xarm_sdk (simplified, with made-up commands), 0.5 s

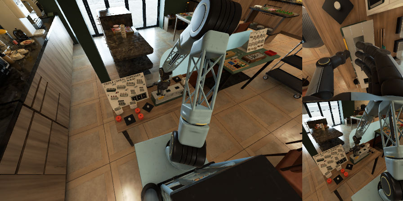R 623 -121 163, 6 1 -100, 98 -18 6, 14, tips 0 -20 175, 30 17 178, 0 18 178, -30 19 178. Base. Camera 11 181 938, 57 -18 -80, -30 -96 0
arm.set_servo_cartesian([622.6, -120.8, 162.9, 176.6, -0.9, 79.4])
arm.set_gripper_position(79)
arm.move_thumb(0.0, -19.5, 175.4)
arm.move_index(30.3, 17.1, 177.8)
arm.move_middle(0.0, 17.9, 177.8)
arm.move_ring(-30.3, 18.9, 178.3)
base.move(0.0, 0.0, 0.0)

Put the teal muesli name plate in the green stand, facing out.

arm.set_servo_cartesian([647.2, -131.7, 163.3, 177.9, -0.6, 57.1])
arm.set_gripper_position(82)
arm.move_thumb(0.0, -20.3, 175.4)
arm.move_index(30.3, 17.5, 177.8)
arm.move_middle(0.0, 18.6, 177.9)
arm.move_ring(-30.3, 18.1, 178.2)
